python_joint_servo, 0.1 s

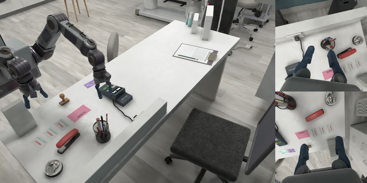R joints 155 -6 46 87 38 -66 9, 367 -19 316, 0 0 -100, 0 -100 0, 72. L joints 144 11 -1 85 -12 -35 -31, 536 233 261, 42 -24 -87, -50 -87 0, 36. Torso joints 480. Base. Camera 1169 -230 962, -50 55 -67, 76 64 -4
right.servo_j([2.697, -0.097, 0.806, 1.523, 0.666, -1.155, 0.155])
right.gripper.move(0.072)
left.servo_j([2.520, 0.197, -0.020, 1.477, -0.205, -0.618, -0.533])
left.gripper.move(0.036)
torso.move(0.480)
base.move(0.000, 0.000, 0.000)

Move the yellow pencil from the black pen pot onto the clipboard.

left.servo_j([2.497, 0.243, -0.016, 1.571, -0.237, -0.452, -0.558])
